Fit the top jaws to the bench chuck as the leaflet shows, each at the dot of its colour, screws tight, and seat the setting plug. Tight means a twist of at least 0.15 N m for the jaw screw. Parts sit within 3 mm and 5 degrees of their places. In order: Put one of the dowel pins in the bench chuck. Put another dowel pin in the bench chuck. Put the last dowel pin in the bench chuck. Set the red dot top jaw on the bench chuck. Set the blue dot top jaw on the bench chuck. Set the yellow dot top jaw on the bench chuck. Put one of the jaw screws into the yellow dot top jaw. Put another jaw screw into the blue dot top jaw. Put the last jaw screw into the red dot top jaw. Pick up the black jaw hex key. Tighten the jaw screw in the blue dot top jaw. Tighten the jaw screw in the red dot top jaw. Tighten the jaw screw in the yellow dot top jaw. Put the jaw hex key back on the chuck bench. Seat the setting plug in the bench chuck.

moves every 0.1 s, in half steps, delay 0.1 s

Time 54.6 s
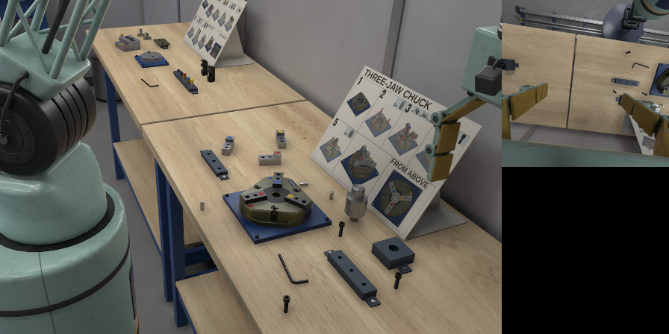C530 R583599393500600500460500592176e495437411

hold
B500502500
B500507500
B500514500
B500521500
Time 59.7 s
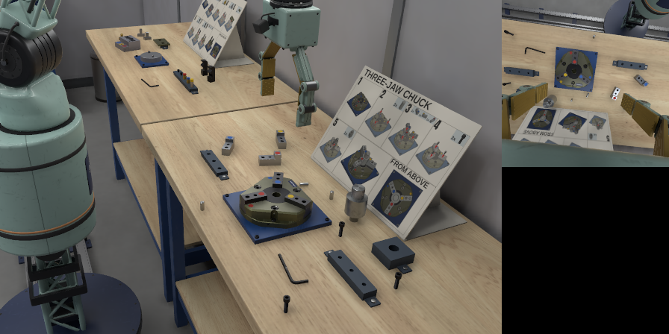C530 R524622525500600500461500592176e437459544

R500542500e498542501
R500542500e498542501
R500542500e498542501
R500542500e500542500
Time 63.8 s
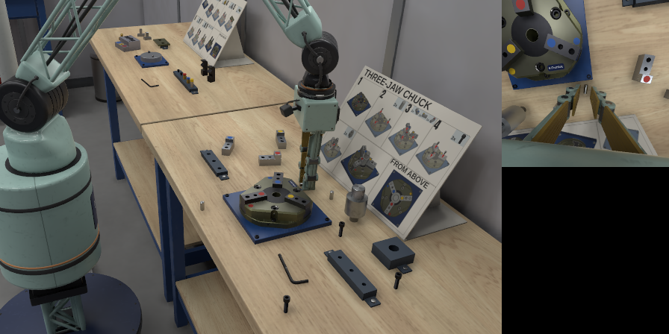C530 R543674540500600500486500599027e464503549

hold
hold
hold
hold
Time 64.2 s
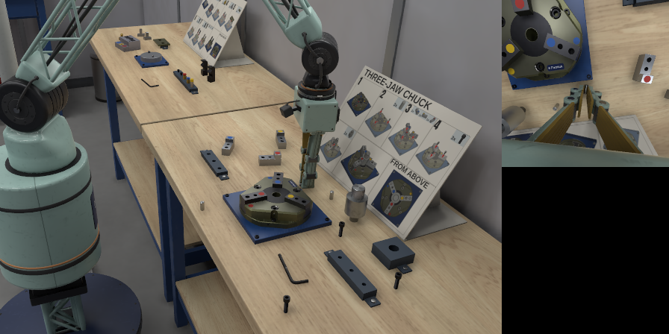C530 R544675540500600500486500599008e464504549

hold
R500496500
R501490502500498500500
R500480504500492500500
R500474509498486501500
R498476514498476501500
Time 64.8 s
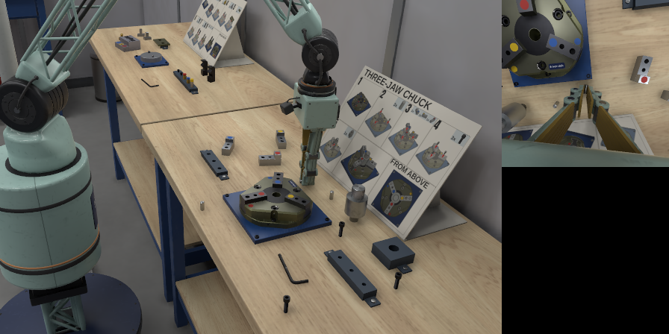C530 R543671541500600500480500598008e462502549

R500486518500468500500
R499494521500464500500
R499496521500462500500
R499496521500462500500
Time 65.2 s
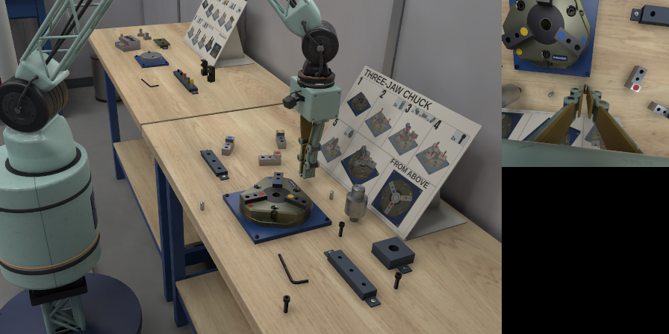C530 R543669545500600499457501590008e460501552

R499498521503464501500
R499500521503464501500
R499504521502464499500
R499506521500462500500
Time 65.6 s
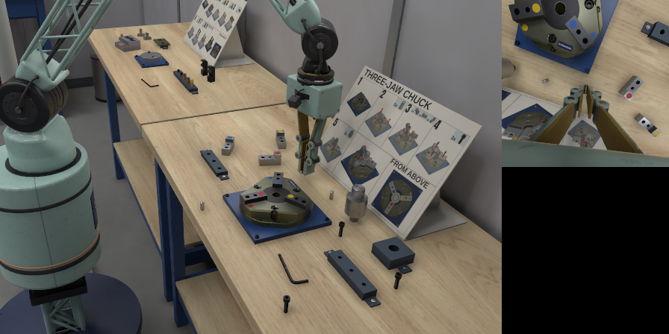C530 R543669549500600500434500575008e460501554

R499510519500464500500
R499518516500472500500
R499524512502484499500
R501522506502492499500
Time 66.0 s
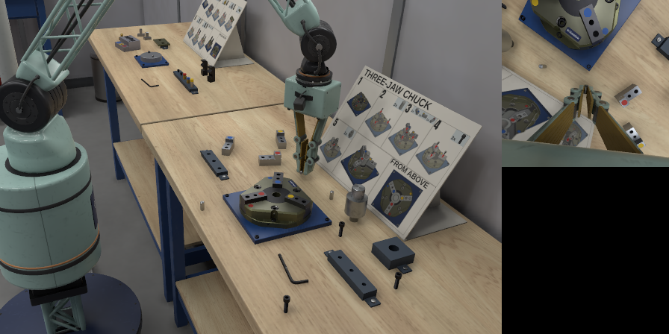C530 R543672552500600500420500560008e462502556

R500516500
R500508500
R502506499
hold
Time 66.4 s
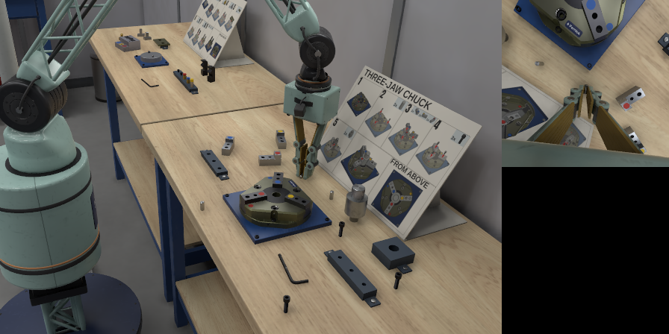C530 R543675552500600500420500559008e464503556

hold
R500502500500500500520
hold
hold
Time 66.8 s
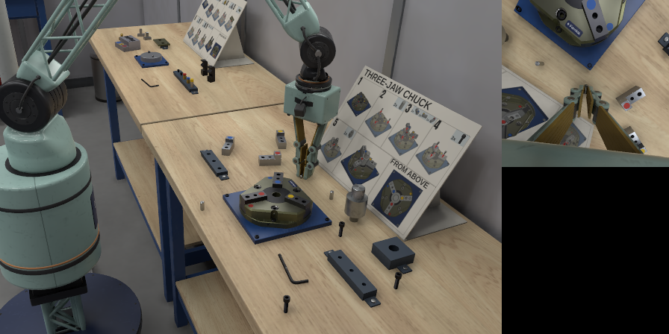C530 R543675552500600500420500559014e464503556

hold
hold
hold
R500492500
R500472500
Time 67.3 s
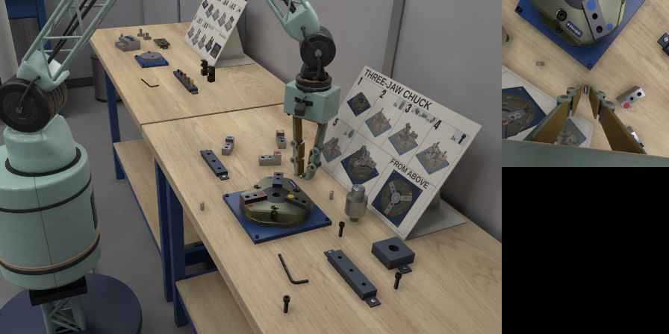C530 R543674552500600500420500559027e463503556

R500444500500502500500
R500422500500508500500
R499420498500518500500
R496436497498530501500
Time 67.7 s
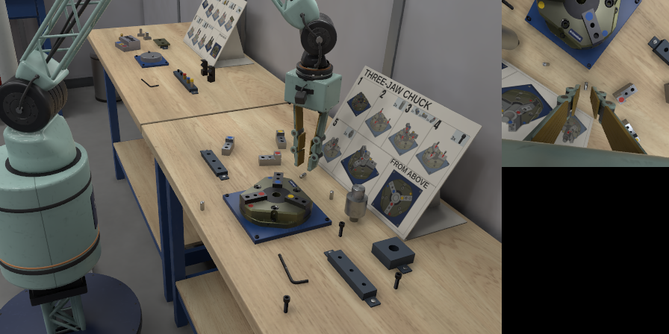C530 R543662552501600500422500562028e455497556

R499458498499538503497
R499472498501540502500
R498478496501540502500
R496478497501540502500
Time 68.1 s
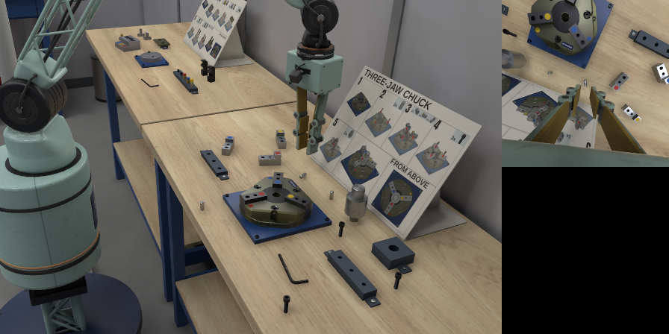C530 R543653552501600500441500581025e451494556

R499482498500540500500
R499486498500540500500
R499488498500540500500
R498490496501540502500
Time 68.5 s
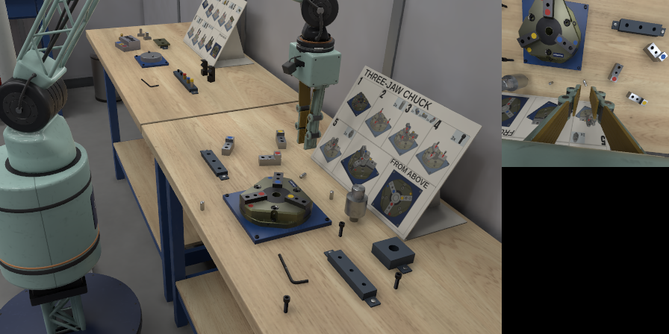C530 R542650551501600500467500595025e449493556

R498488496500540500500
R498490496500538500500
R499490498498538501500
R498490496500540500500
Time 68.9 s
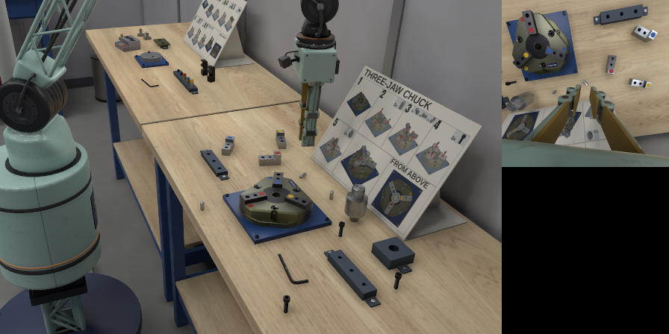C530 R542647551500600500496500600025e447492556

R499490498501540502500
R496490497501540502500
R499492498500540504500
R496490497500538504500
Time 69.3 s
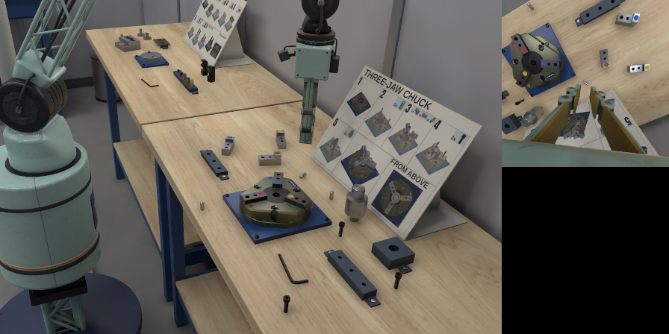C530 R542645550499600500525500597025e447491555

R498490496503538505500
R498490496504538507500
R498490496505538509500
R499492498506538511500
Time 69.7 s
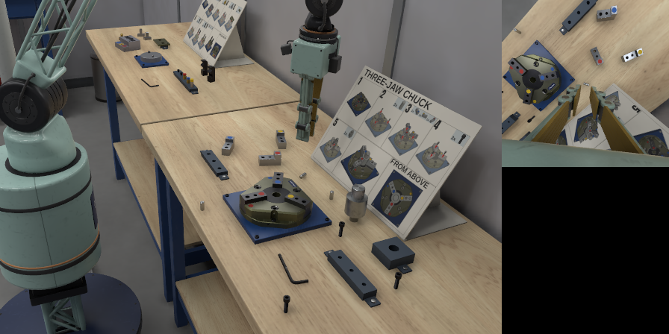C530 R541643550496600503551500586025e448492554

R499492498507538510500
R499492498510538511500
R496492497513536511500
R498492496514536510500
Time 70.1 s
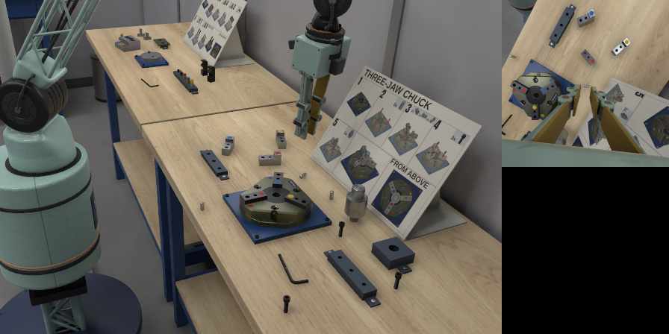C530 R541641549490599510573500569025e450494550

R499492498514536510500
R497492499516536510500
R499492498519534510500
R499490498521534509500
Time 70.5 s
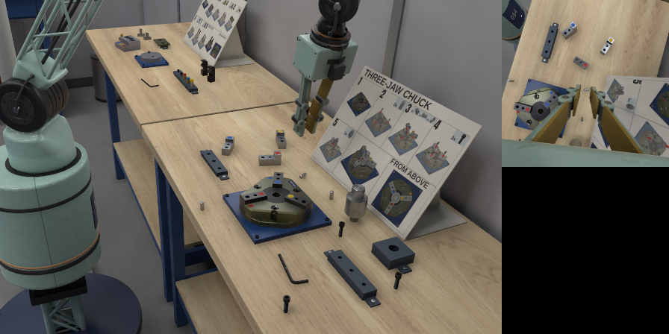C530 R540639549488597523588500547025e452495545

R499492498521534509500
R497492499522534507500
R499492498522534504500
R499492498522534504500
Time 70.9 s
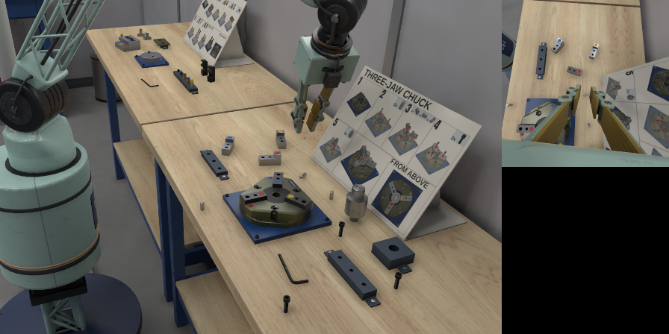C530 R540638549490592539597500524025e452496538

R499492498522534502500
R499492498523534501500
R498492496522534500500
R498494496523534497500
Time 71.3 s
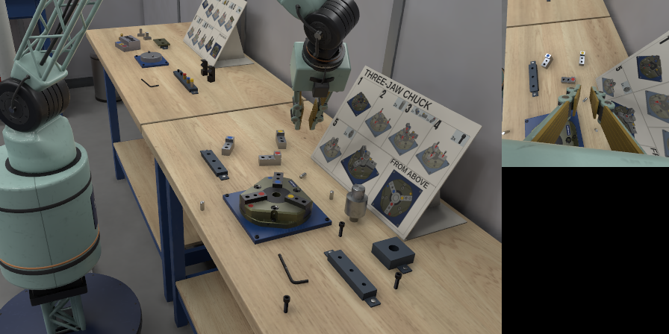C530 R540636548500584554600500500025e448495532

R499494498523534497500
R498496496522534495500
R499498498520534494500
R498500496520534494500
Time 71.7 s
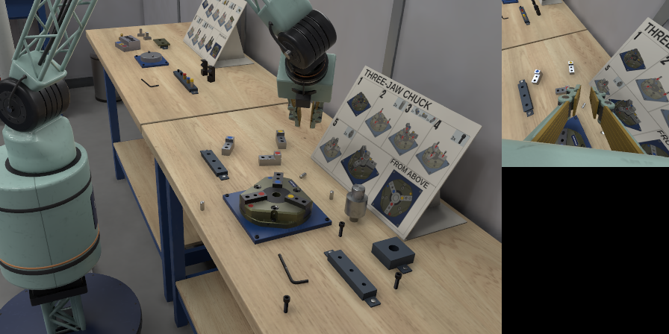C530 R540635548516575564597500476025e443493527

R499504498520534492500
R501510497520534490500
R499518498520534490500
R499534498517532489500
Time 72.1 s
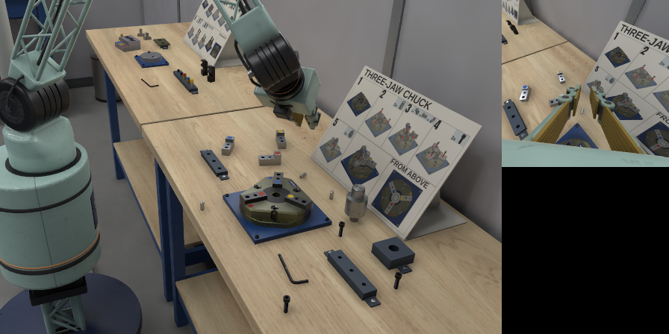C530 R540636548537564568588500453025e440492523

R498562496511524492500
R497588499
R502608499
R500610500
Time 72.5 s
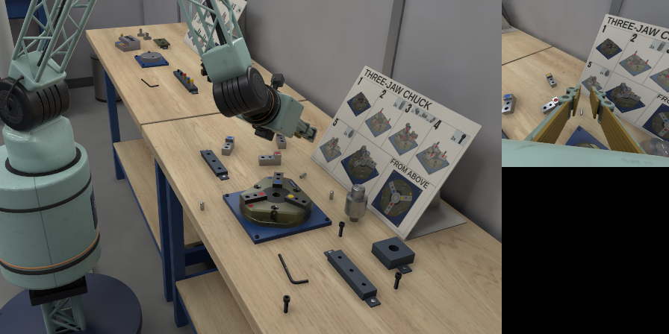C530 R540650547549557566581500441025e450501516

R499594498
R499568498
R498540501
R498520501
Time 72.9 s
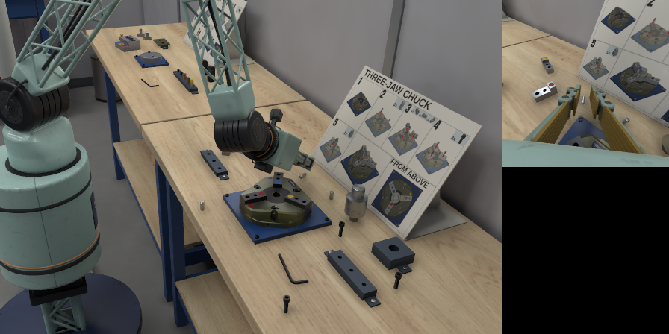C530 R540668547548556567581500441025e461511510

R498506501
R500502500
hold
hold
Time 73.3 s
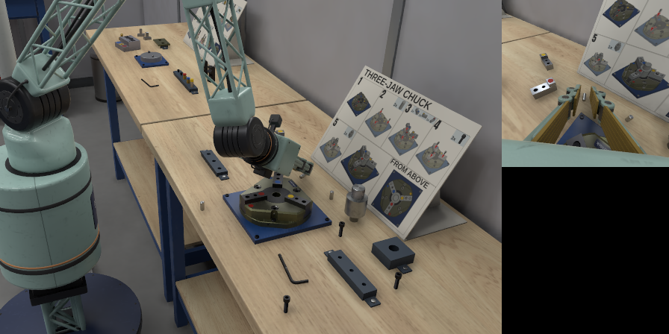C530 R540670547548557566581500441025e461511510

hold
R500506500500502500500
R500514500
R500518500
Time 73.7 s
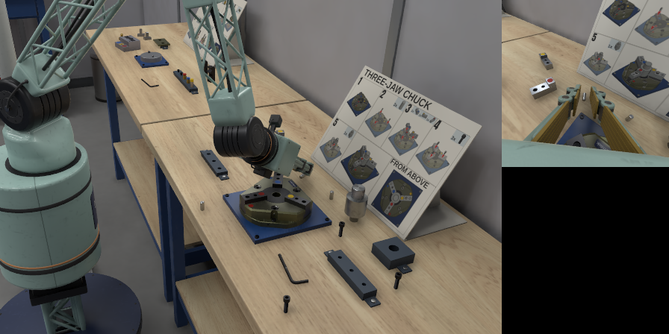C530 R540671547549557566580500441025e462512510

R500518500
R500512500
R500508500
hold
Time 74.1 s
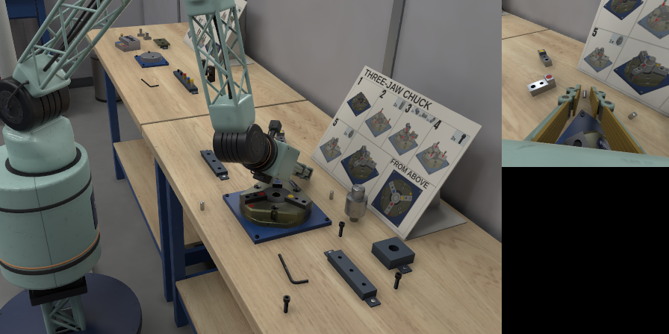C530 R540674547549557566580500441025e464514509

hold
R500502500500500500490
R500502500500500500490
R500502500500500500490
R500502500498500501483
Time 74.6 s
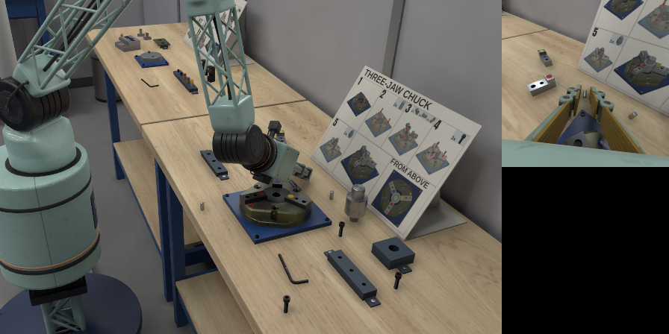C530 R539674547549557566580500441015e464514509

hold
hold
hold
hold
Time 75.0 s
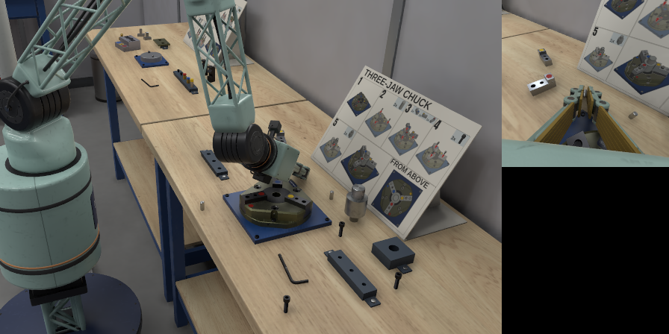C530 R539674547549557566580500441008e464514509

R500496500500500500500
R500488500
R500478500492494506500
R501474502482490514500
R500476504472486519500
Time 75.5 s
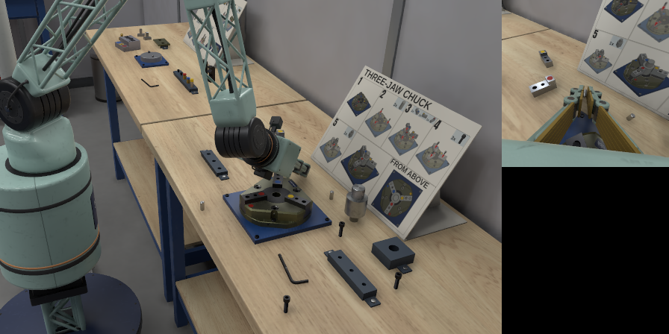C530 R539670547544562565583500444008e460509513

R501482506467486519500
R504486507467486519500
R505490509467486519500
R505492509466486518500
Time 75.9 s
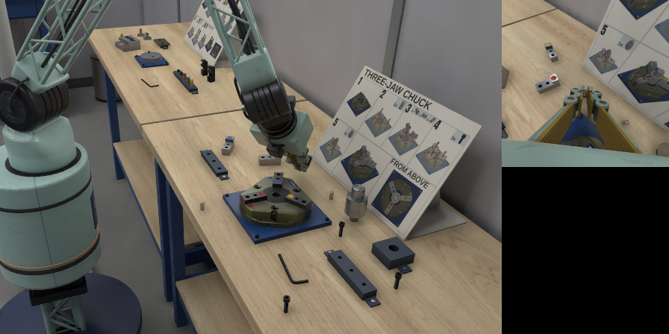C530 R540667549528580553588501452008e455501526

R505496509465486516500
R503496510465486516500
R504498512464486517500
R506500511463486515500
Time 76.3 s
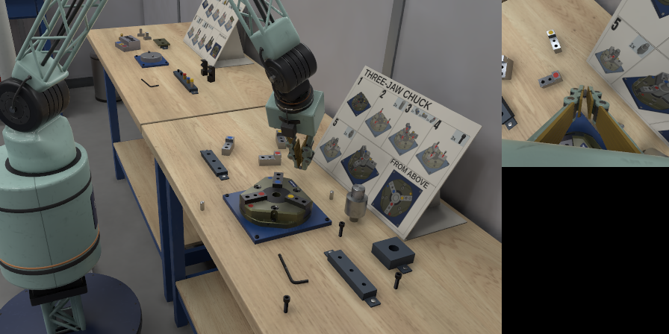C530 R540666551514592536592501461008e454498538

R506500511464486512500
R503500510464486512500
R504500512464486512500
R506504511463486510500
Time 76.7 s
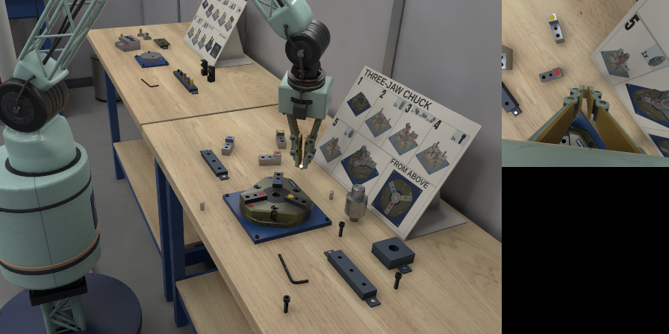C530 R541666553503599513596501471008e456498550

R506502511462486509500
R504502512462486509500
R504504512462486509500
R506506511461484507500
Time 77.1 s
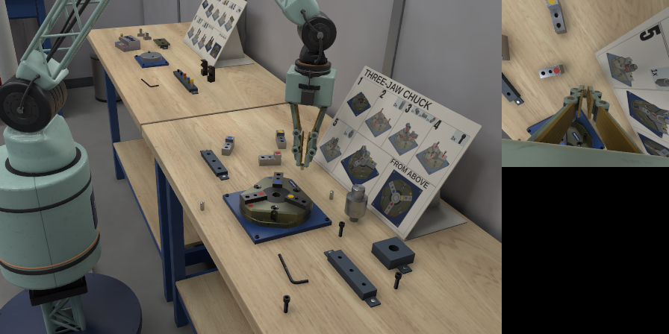C530 R542667555497599489598501480008e460500562

R506504511463484506500
R506502512462486504500
R504506512462486504500
R504508512459486503500
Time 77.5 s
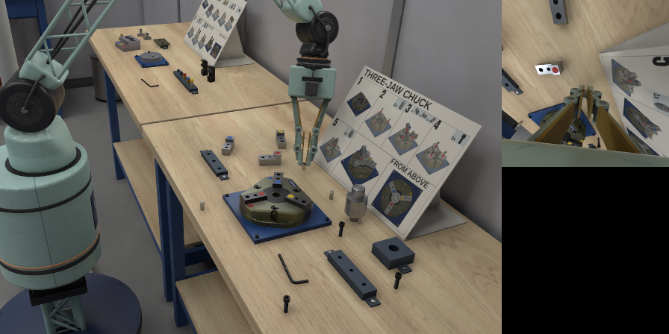C530 R543667557496593464600501490008e464504575

R506510511461486502500
R506516511467488501500
R504518507475490500500
R502520504
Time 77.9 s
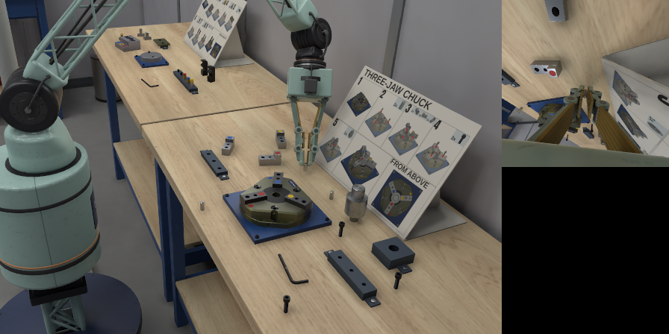C530 R544670558499583444600500498008e470511587

R499516503
R499512498
R500508500
R500504500
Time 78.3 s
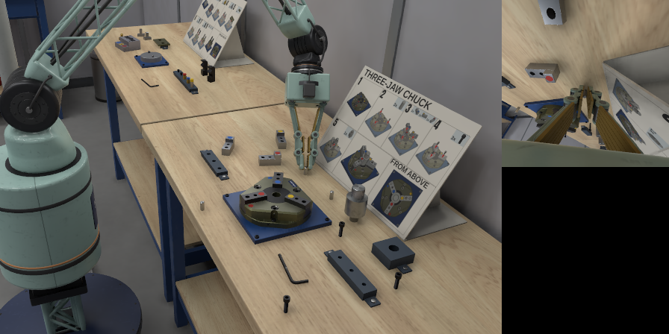C530 R544673559500582443600500499008e471513588

R498504501
hold
hold
hold
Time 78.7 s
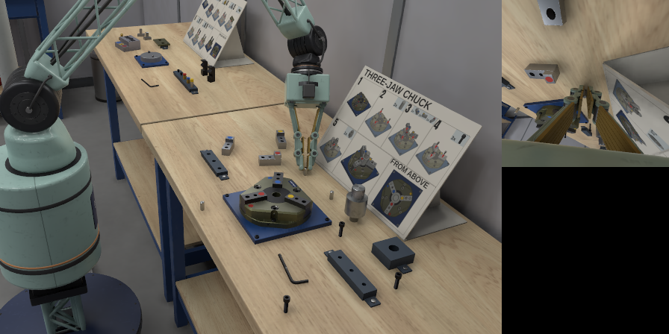C530 R544673559500582443600500499008e471513588

R500502500501500502519
hold
R500502500500500500500
hold
hold
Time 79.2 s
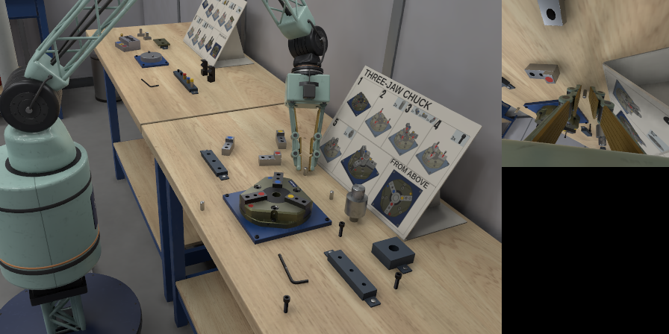C530 R544673559500582443600500499028e472513588

hold
R501494497503500501500
R500480496509502500500
R499470494518502500503
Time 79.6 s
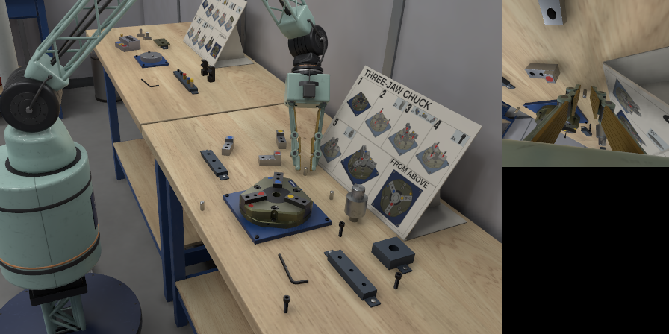C530 R544672558499583444600500499028e470511587

R500472491527504500500
R501478488534506500500
R501482488538506498500
R501484488539506498500
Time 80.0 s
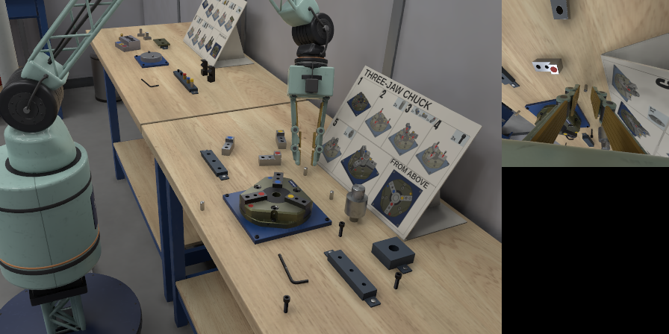C530 R544666556498593463600500496031e464504575

R499488489539506498500
R501490488538508498500
R501492488538508498500
R503500489534506496500
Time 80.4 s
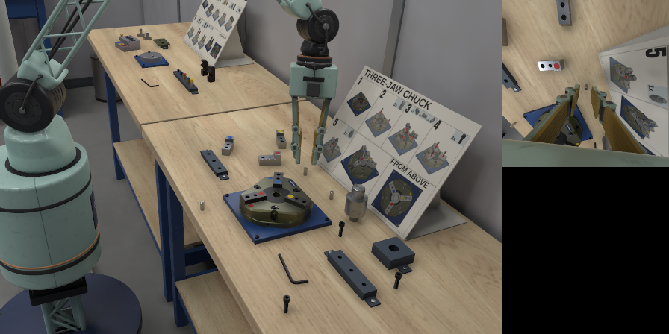C530 R544664554498599487600500491031e459500563

R503510492528504497500
R501516497517502498500
R502514499
hold
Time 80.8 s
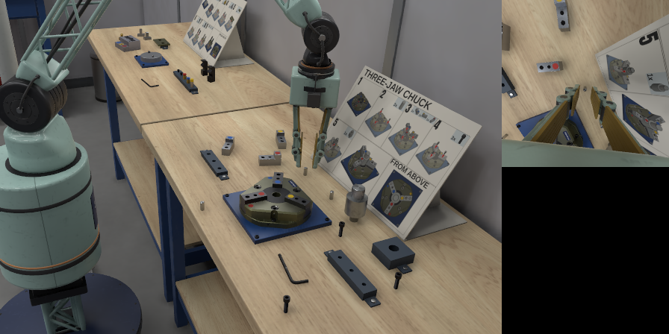C530 R544667553500600500599500489031e460500557

R500502500
hold
hold
hold
R500504500
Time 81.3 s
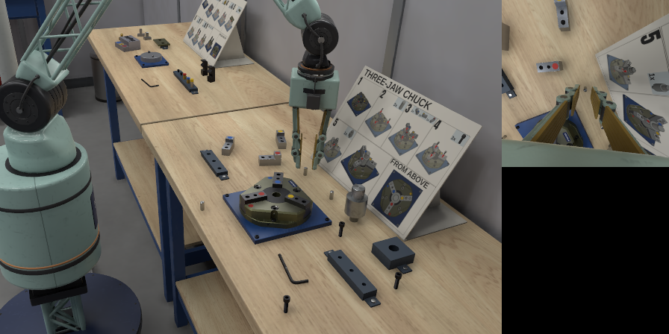C530 R544667553500600500599500489031e460500556

R498512501
R498518501
R500518500
R500512500
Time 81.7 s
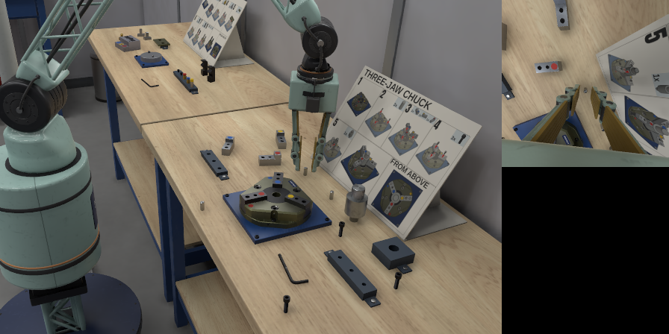C530 R544670553500600500599500489031e461501556

R500508500500500500469
R498504501
R500504500
hold
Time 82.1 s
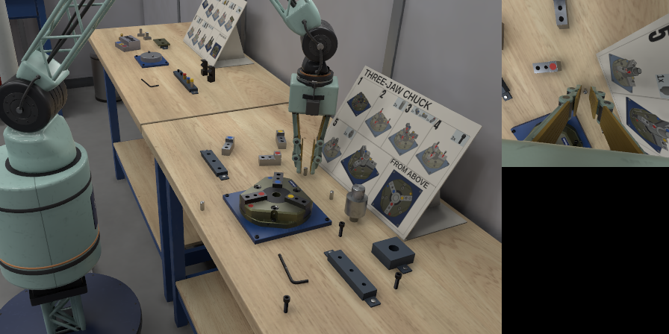C530 R544671553500600500599500489009e462502556

hold
hold
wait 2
R499480498
R495458494
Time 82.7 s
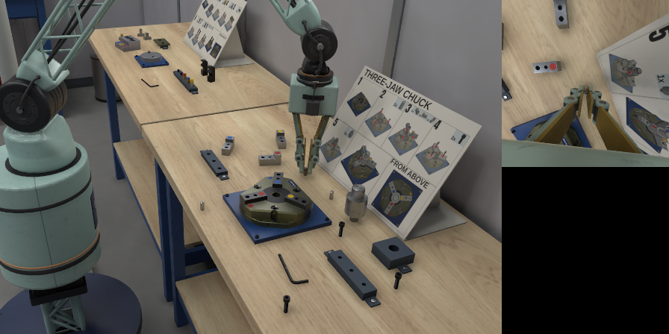C530 R544671553500600500599500489008e461501556

R478436475
R464430453
R446438431
R438454420
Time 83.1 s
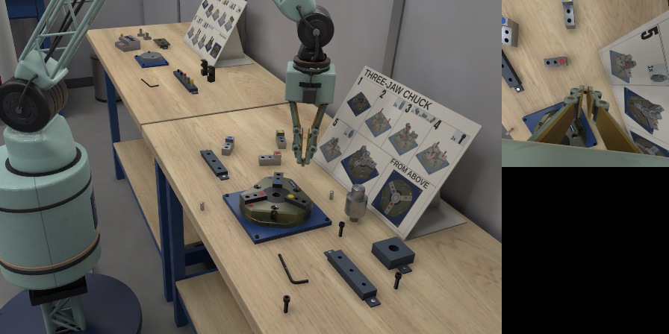C530 R539658547501600500599499489008e449493552

R434470417
R439480421
R454498443
R473512465
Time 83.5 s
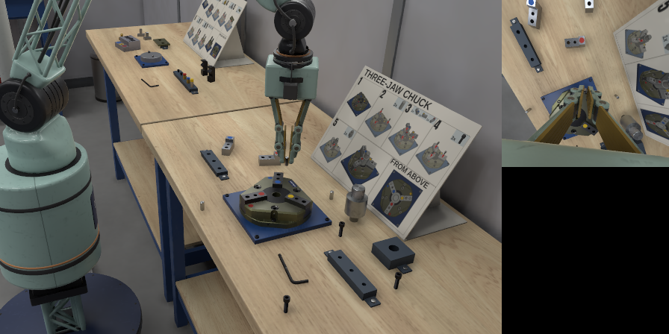C530 R526652530502600501599498489008e439488545

R490516485
hold
hold
R500502500
